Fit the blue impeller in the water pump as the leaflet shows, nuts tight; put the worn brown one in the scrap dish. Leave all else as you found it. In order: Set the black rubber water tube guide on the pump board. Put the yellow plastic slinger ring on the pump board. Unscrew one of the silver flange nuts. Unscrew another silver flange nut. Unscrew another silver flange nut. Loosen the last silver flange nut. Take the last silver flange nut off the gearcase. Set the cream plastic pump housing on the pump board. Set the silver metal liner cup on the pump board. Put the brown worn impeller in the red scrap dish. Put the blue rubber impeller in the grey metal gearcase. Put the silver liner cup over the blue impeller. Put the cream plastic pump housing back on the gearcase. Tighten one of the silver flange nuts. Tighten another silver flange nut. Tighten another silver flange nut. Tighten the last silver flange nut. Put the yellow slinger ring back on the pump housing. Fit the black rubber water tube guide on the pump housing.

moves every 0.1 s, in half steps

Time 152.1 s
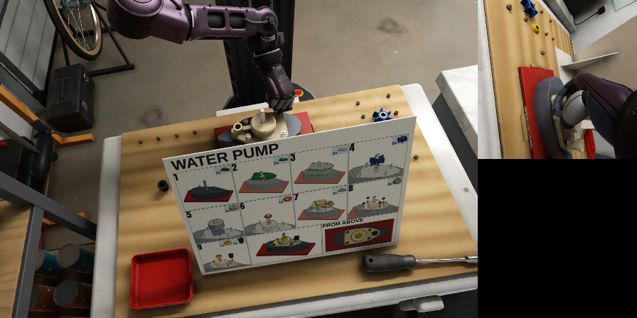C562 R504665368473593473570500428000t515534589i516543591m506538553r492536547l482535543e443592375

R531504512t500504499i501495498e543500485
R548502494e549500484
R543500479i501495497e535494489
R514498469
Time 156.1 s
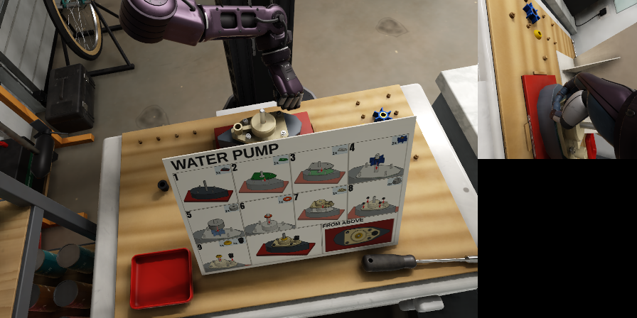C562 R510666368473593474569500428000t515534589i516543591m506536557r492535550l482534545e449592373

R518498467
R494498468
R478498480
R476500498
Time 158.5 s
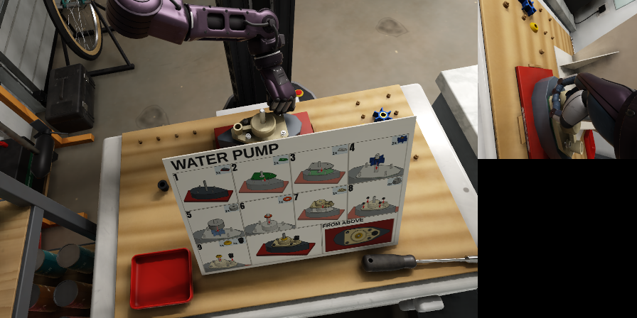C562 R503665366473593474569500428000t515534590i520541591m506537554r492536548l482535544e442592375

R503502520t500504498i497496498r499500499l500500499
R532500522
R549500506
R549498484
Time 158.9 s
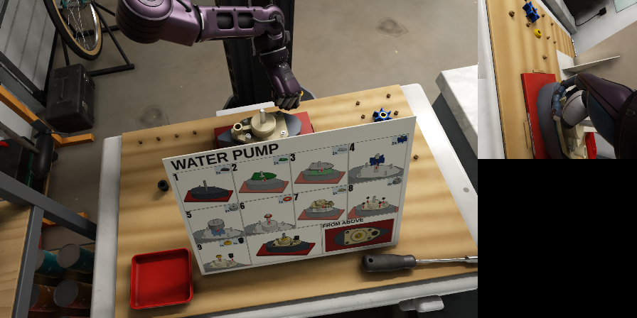C562 R509665368473593474569500428000t514534590i518542591m506538553r491536547l482535543e447593373

R526498468i499495497e516488495
R498498468t501504498i499496497r500501499e490490505
R478498480t500501500i498498499m500499501r500500501l500500501e473494510
R476498498m500499502r500499502l501499502e473500510
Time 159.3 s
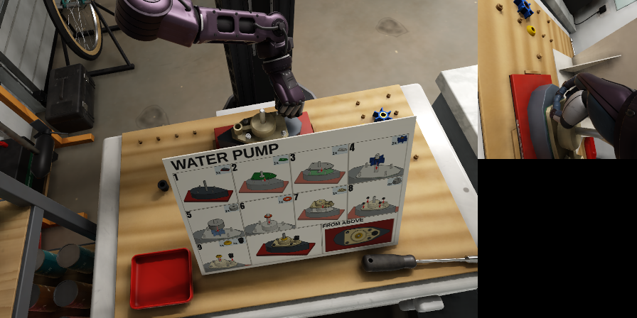C562 R509665363473593474569500428000t515535590i517543592m506538553r491536548l481535543e448591373

R479500510t500501499m500499503e477502508
R477502512t499503498i501495497e477502508
R473502514t499502498m499500500r500501499l500501500
R471502514m500501498l500501499
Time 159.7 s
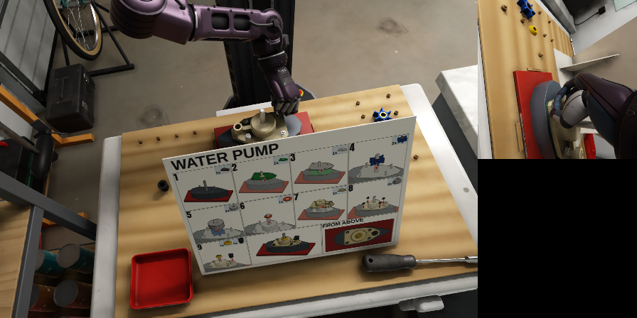C562 R506665365473593474570500428000t515535589i516544591m505537555r491535549l482534544e444591374

R475504514i501493497r500501498
R481502513t500503499i501495498l500500499
R499504514m500500499
R523504516i500495497
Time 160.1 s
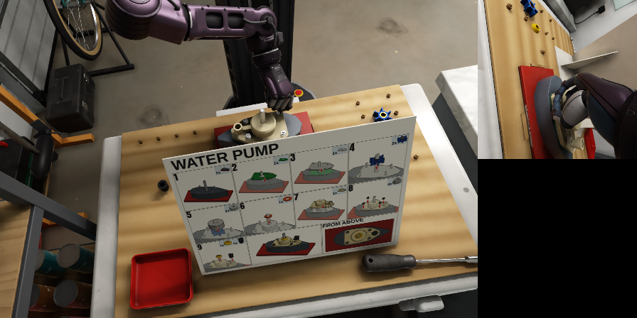C562 R504665368473593474569500428000t514534589i518542591m506538553r491536547l482535543e442592375

R544502505t501504498
R551498486e547492484
R528498472
R498498468t500501500i500498499
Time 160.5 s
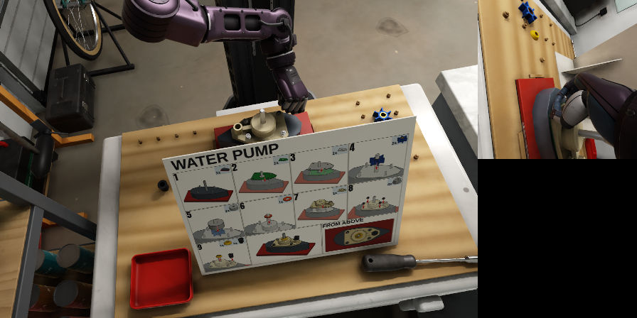C562 R511665365473593474569501428000t514534589i516542591m506538553r491536547l482535543e450592372

R476498480t501501500m500500502r500500501l501500501
R476498496m500499503r500499502l501500502
R479500510l501499502
R477502512t499503498i501495497
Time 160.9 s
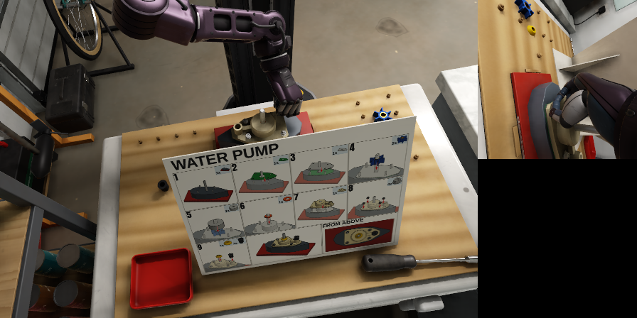C562 R508665364473593474570500428000t516535589i516544592m506537556r491535549l482534545e446591374

R475504514m500501499r500500499l500500499
R475502514i502494497r500501498
R475504514i502492496m500500498
R481502515t500503499i501494497m500500498l500501499
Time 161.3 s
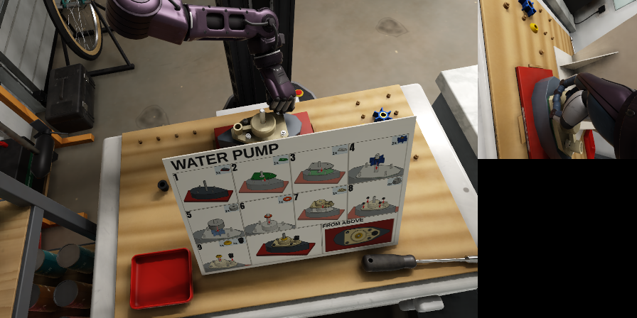C562 R503665366473593474569500428000t515534589i520541591m506537554r491536548l482534544e442592375

R503502518i498496498
R532500520r500500499e539500485
R547498507i498496498e551494482
R549498486
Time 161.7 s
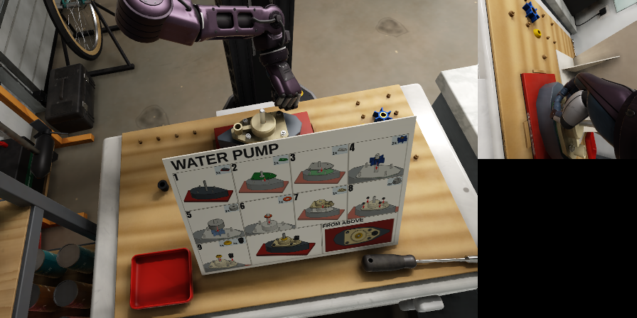C562 R509665368473593474569500428000t514534589i516542591m506538553r492536547l482535543e447592373

R526498470i501495497
R497500466t501502500i501497499
R478498480t501501500i501498499m500500502r500500501l501499501
R476498498m500500503r500499502l501499502
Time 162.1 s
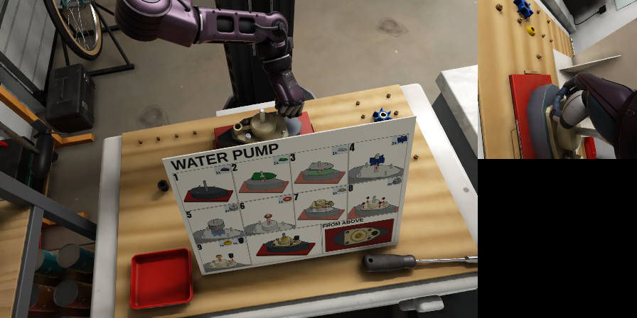C562 R509665363473593474570500428000t516534590i517543592m506537554r492536548l482535543e447591373

R479500510i500498498r500499503
R477502512t499503498i500495496r500500501l500500501
R475502514m500500499r500501499l500500499
R475502514i501495497m500500498
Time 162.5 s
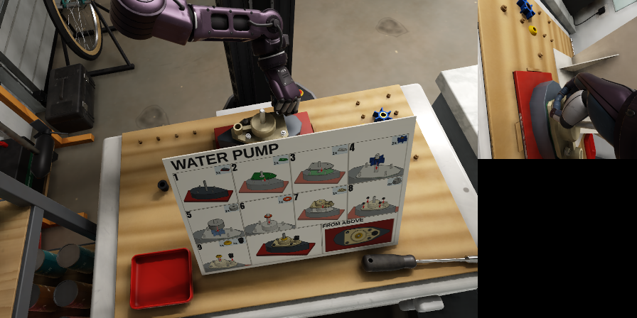C562 R507665365473593474570500429000t515535589i516545591m506537555r492536549l482534544e444592375

R475504514i502492496r500501498l500501498
R479502516i501494498m500500498
R489502521t500503499
R506500530e516500493
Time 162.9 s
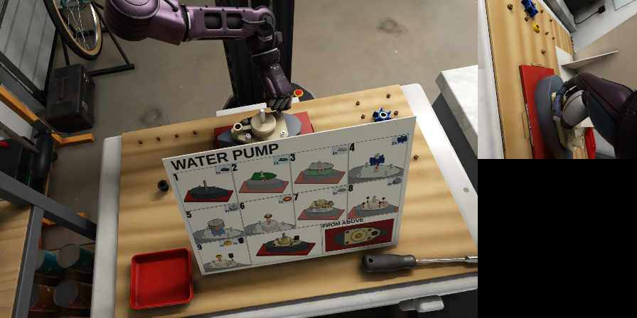C562 R503665368473593474569500428000t514534589i517542591m506537553r492536547l482535543e441593375

R512500525t501505499
R509500517i501495497
hold
Rt501501499i501498498
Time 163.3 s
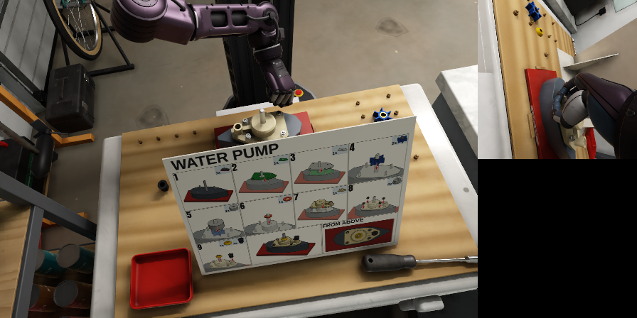C562 R504665371473593474569500428000t514534590i517542592m506537553r492536547l482535543e444593374

Rm500500502r500499501l500499501
Rm500500503r500499502l501499502
Ri500498499
R508498499t500501500m500500502r500499502l501499502
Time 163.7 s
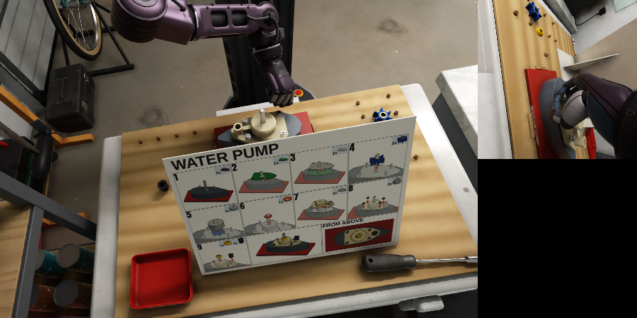C562 R504665371473593474569500428000t515534589i517543591m506537555r492535549l482534545e445593374

R521498492
R535498483m500499501l500500501
R540500473
R532500468
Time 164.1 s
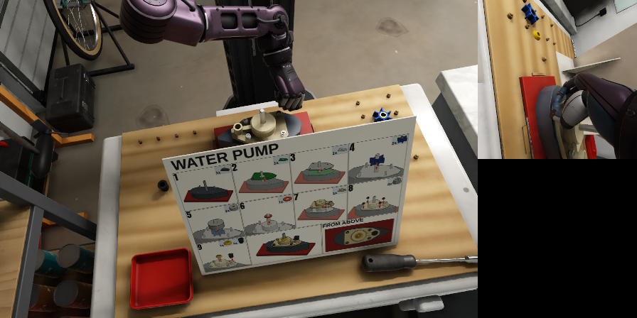C562 R510665367473593474569501428000t515533590i517543592m506537557r492535550l482534546e449593373

R506500467
R484498475
R473498490r500500501e471492510
R476498504
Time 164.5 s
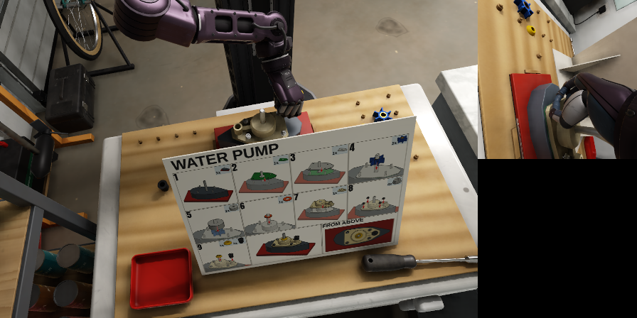C562 R508665363473593474570500428000t516534589i517543592m506536557r492535551l482534546e447592374

R479500510t499502499i500496498
R477502512t499502499i501495497m500501499r500501498l500500499
R475502512m500500498r500500498l500500498
R477504514i501493496
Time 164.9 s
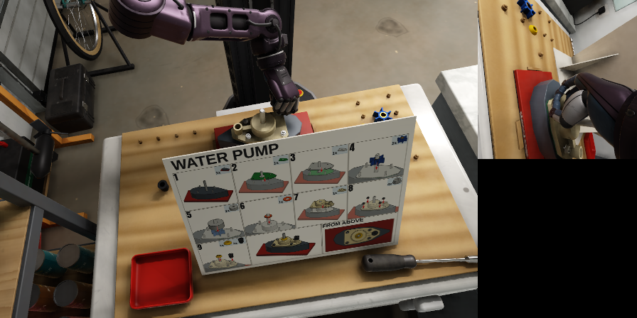C562 R506665365473593474570500428000t516535589i518543591m506537555r492535549l482534545e444591375

R479504514t499502499m500500498r500501498l500501498
R491502517t500503499i499495498m500501498
R517502519
R539500515t500505499r499501499
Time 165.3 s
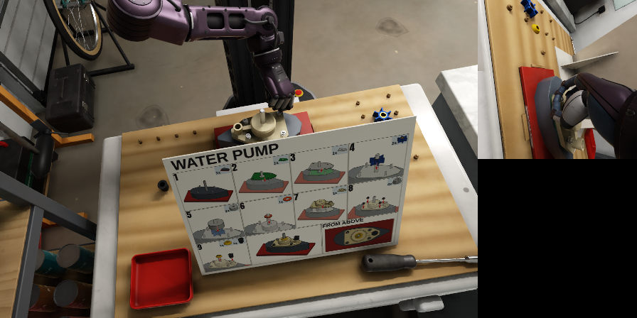C562 R505665368473593474569500428000t515534590i518542591m506538553r492536548l482535543e443593375

R550500496i499495497m500500499
R540498477
R512498467t501503498i500496497e502488500
R486498473t501501499i501498498m500500501r500499501l500500501
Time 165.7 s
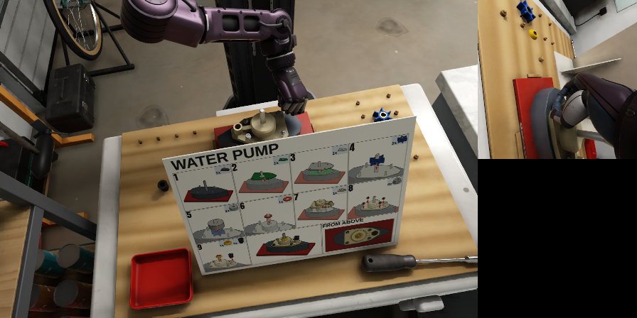C562 R510665364473593474569501428000t514534590i516542592m506538553r491536547l482535543e450592373

R475498488m500500503r500499502l501499502
R478498504t500501499
R479500512t499502499i500496498m500499503r500499502l501499502
R477504512t499502499i500495498m499500500r501500500l500501500
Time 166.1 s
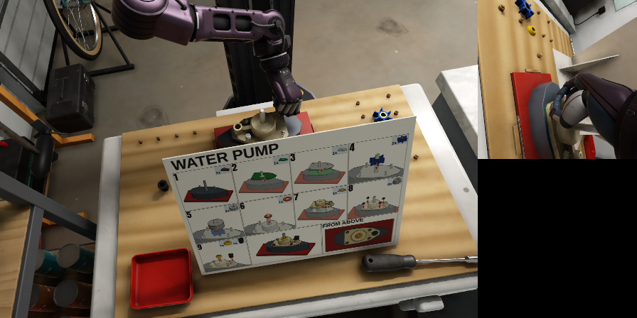C562 R507665364473593474570500428000t516535589i516544591m506537556r491535550l482534545e445591374

R473504514m500500498r500500499l500501499
R475504514i501494497r500501498
R477502514t500503499l500500498
R487502513m500500499r500501498
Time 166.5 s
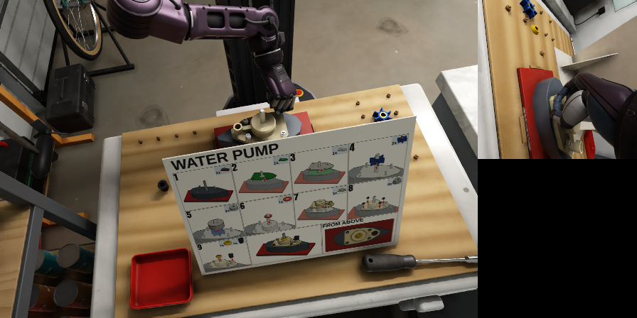C562 R504664367473593474570500428000t515534589i516543591m506537554r492536548l482535543e442592375

R509504515l500500499
R531506514
R548502494t501504498i501495497e551496482
R542498477e539490489
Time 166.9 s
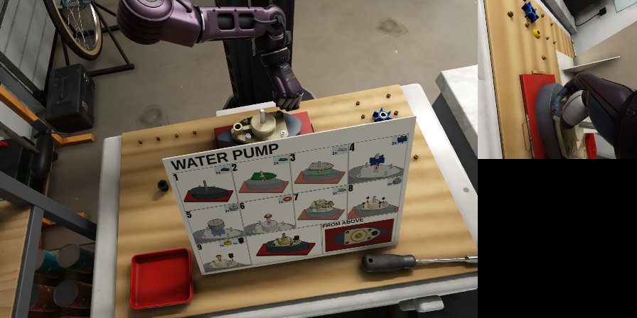C562 R510665367473593474569500428000t515534589i516543591m506537553r492536547l482535543e448593373

R516496467t500503499i501496498m500501499
R488498473t500501500i501498499m500500501r500500501l500500501
R473498488m500500502r500499502l501499502
R476500504m500499503r500499503
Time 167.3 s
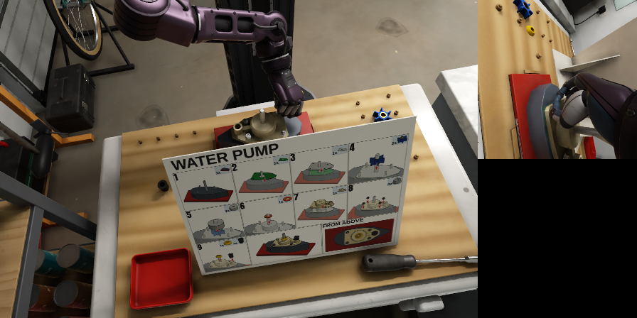C562 R508665363473593474570500428000t516535589i517543592m506537554r492536548l482534544e446592374

R479502512t499502499i500496498m500499503l501499502
R477502512t499502499i500495497m500500501r499500500l500501500
R473502514m500501498r500500498l500501499
R477502512i501494497m500500498
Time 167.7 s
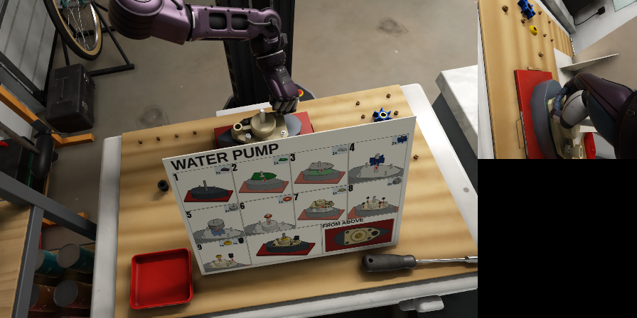C562 R506664366473593474570500429000t515535589i516543591m506538555r491535549l482535544e443592375

R481504511t500503499m500500498r500501498l500500499
R489502513m500500499l500500499
R511504517m500501499
R535502513t500504498e545498483
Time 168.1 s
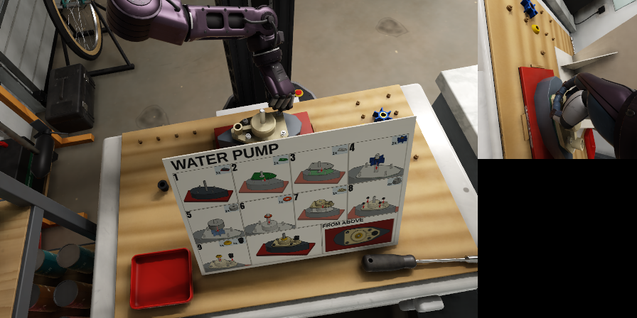C562 R505665368473593474569500428000t515534589i517542591m506538553r491536547l482535543e442593375

R550500496i500495497
R542498477
R514500469t500502500i499497499
R486500473t500501500i500498499m500499501r500499501l501500501
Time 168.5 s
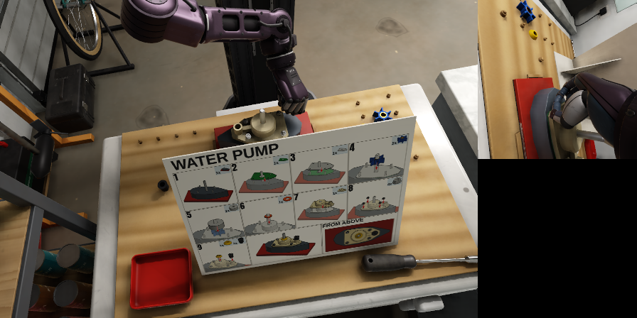C562 R511665364473593474569501428000t514534590i516542592m506538553r491536547l482535543e450592373

R473498488m500499503r500499502l501499502
R476498504r500499503
R479500510t499502499i501496498l500499502
R479502510t499503498i501495497m500500499r500500499l500501500
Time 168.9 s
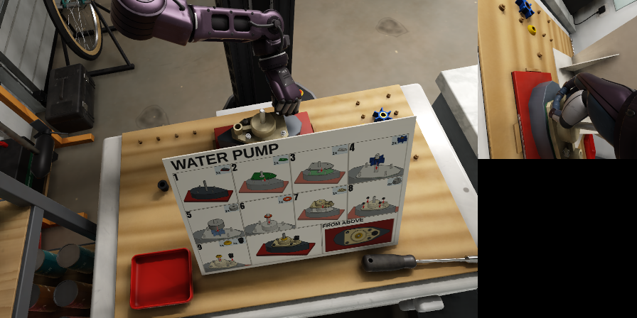C562 R507665364473593474570500428000t516534589i517543592m506537556r492535550l482534545e444592374

R479502512r500501498l500501499
R479502512m500500498
R483502513t500504498m500501498r500501498l500500498e492500505
R493502515l500500499
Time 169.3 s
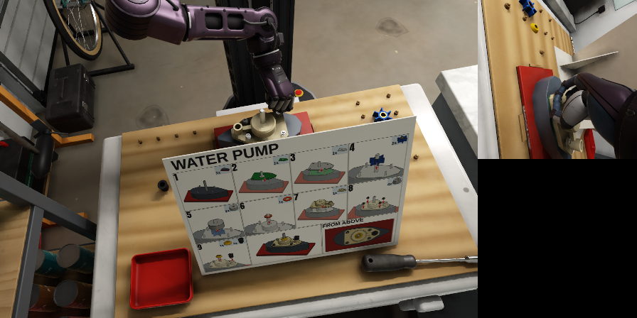C562 R503665367473593474570500428000t515534589i518542591m506538553r492536548l482535544e441593375

R517500519
R537500515t500505498i499495497
R548500496
R540500477
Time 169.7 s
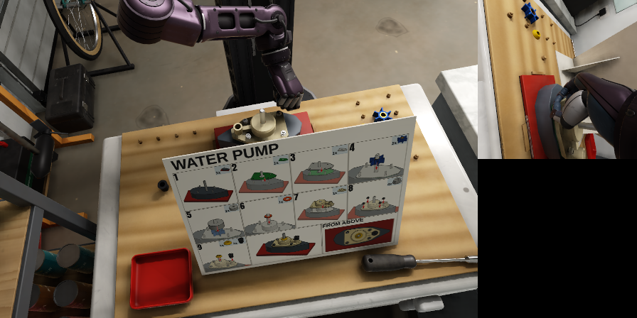C562 R510665367473593474569500428000t514534589i516542591m506538553r492536547l482535543e448593373

R514500467t501502500i501497499
R488498473t501501500i501498499m500499502r500499501l501500501e479492508
R475498488m500499503r500499502l501500502e471494510
R476498504i500498498r500499503l501499502e473494508
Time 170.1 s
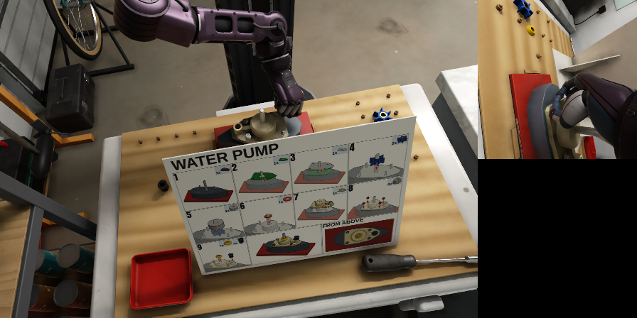C562 R508665363473593474570500428000t516534590i517543592m506537555r492535549l482535544e446592374

R479500512t499501499m500500502
R477502512t499503498i501495497r500500501
R477504512i501495497m500500499r500501499l500501499
R477504514i501492496m500500498r500501498
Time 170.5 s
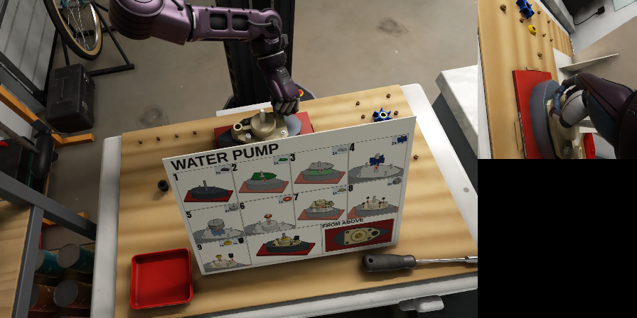C562 R506664365474593474570500428000t517537588i518547593m506537556r492535550l482534545e443592375

R477504518l500500498
R480504524t499501500m500500498r500500498l500500498
R492504531i498494497m500501498
R508500529t501504499i498495497l500501499
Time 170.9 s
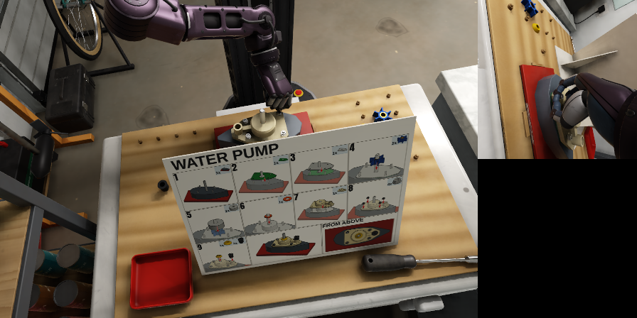C562 R503665369473593474569500428000t514535589i519542591m506538553r492536547l482535543e441593375

R516500523t501504499
R509500513t501504499
R502500506i499495497r499501500
Rt501503499
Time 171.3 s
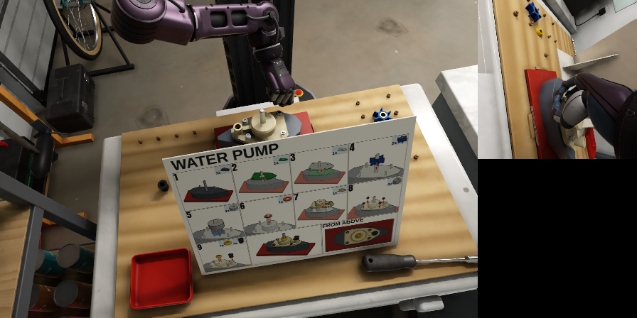C562 R504665371473593474569500428000t514535589i517542592m506538553r491536547l482535543e444594374

Rt501500500i499498499m500499501r500500501l500500501
Rm500499502r500499502l500499502
Rm500499503r500499502l501499502
R508488499500508500500m500500503r500499502l501499502e526470494
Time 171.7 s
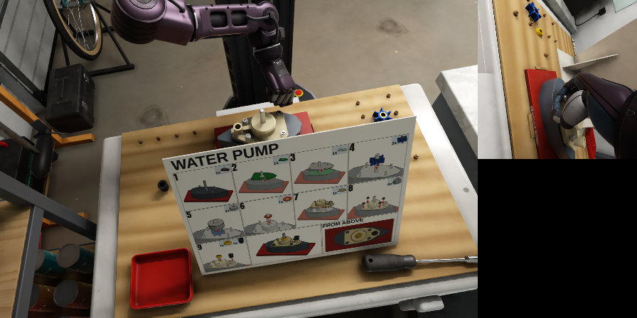C562 R505665371473593474569500428000t514534590i516543592m506537555r491535549l482534544e444594374

R514474495500520500500e561432489
R519472489500530500500i500498498e583414490
R519480481500536502500m500500501r500500501l500500501e586428496
R516492479500540502500e578452498
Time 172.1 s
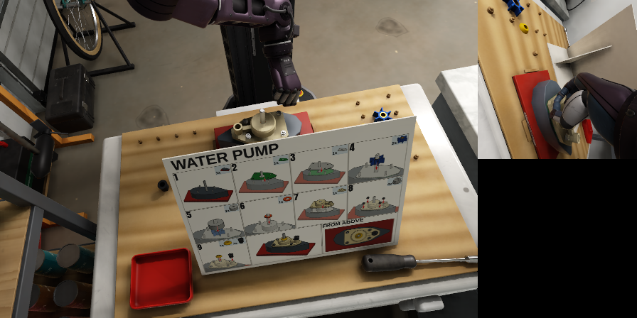C562 R507661368468593480554501416000t514534590i516543592m506537557r492535550l482534546e457581372

R516498477498540500500i501498498e568468499
R516500477498540500500e564476501
R516498477500538500500e556480504
R516498479500538500500e550486504
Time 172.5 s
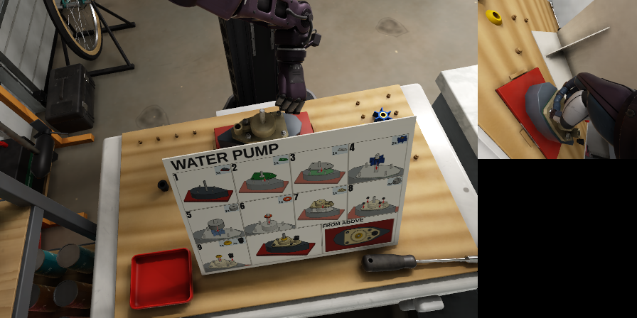C562 R510661364464593489529500404000t514534589i517543591m506537557r492535551l482534546e470575373

R516498479500540500500e546488505
R514500479500540502500e546492505
R514498477500540502500e549488508
R514500479500538500500e549486510
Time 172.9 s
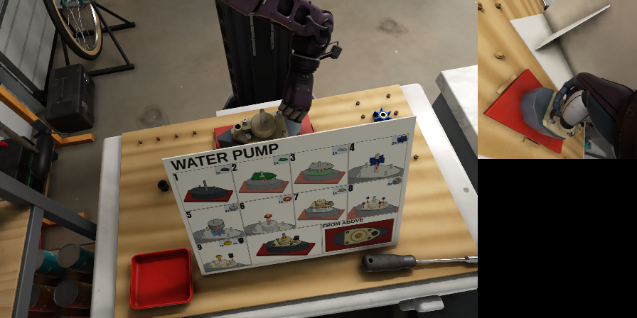C562 R513661359462593500503501400000t515534589i517543591m506537557r492535551l482534546e479573374

R516500479498538500500e551488512
R512504479498538500500i500499499e541500507
R509510479500538500500e530516502
R501520488500528500500
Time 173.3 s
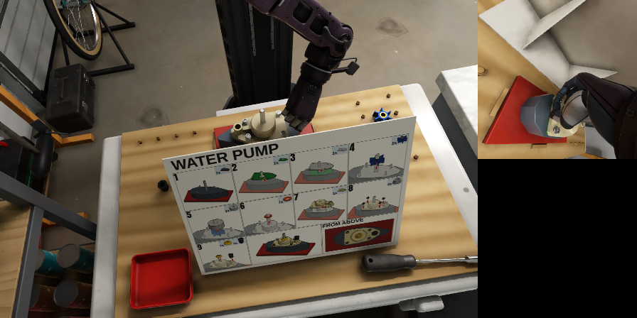C562 R515662355463593509477501403000t515534589i517543592m506537557r492535551l482534546e487573375

R494526496500514500500
R492520503
hold
R498502504
